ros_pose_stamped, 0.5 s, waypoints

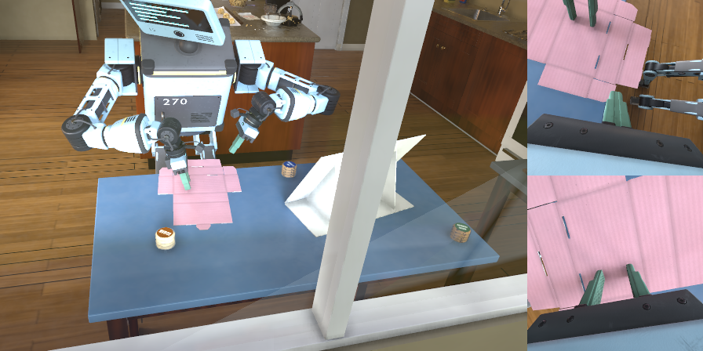R 477 -44 16, 2 26 -97, 100 -7 0, 40. L 366 138 76, 0 -50 -87, -100 0 0, 0. Base. Camera 1790 -167 882, -81 25 -53, 24 97 8
right_pose: {position: {x: 0.4773, y: -0.0435, z: 0.0159}, orientation: {x: -0.727, y: -0.675, z: -0.095, w: 0.089}}
right_gripper: {position: 0.0400}
left_pose: {position: {x: 0.3661, y: 0.1381, z: 0.0761}, orientation: {x: 0.683, y: -0.682, z: 0.185, w: 0.182}}
left_gripper: {position: 0.0000}
base: {forward: 0.0000, left: 0.0000, turn_left: 0.000}

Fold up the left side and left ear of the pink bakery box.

right_pose: {position: {x: 0.4657, y: -0.0504, z: 0.0101}, orientation: {x: -0.721, y: -0.681, z: -0.093, w: 0.089}}
left_pose: {position: {x: 0.3661, y: 0.1380, z: 0.0762}, orientation: {x: 0.684, y: -0.682, z: 0.185, w: 0.181}}
